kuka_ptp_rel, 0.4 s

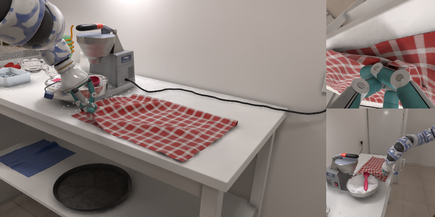R joints -28 -6 29 33 28 -37 24, 505 -207 40, 29 -41 -87, 83 55 2, 25, tips 0 16 137, -2 -21 135, 23 6 131. Torso joints 823. Camera -137 -893 406, 78 51 -36, 56 -83 3

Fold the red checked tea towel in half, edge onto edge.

PTP_REL {A1 13.08, A2 2.43, A3 -0.07, A4 0.18, A5 11.56, A6 0.49, A7 -12.57}
GRIP(47.2)
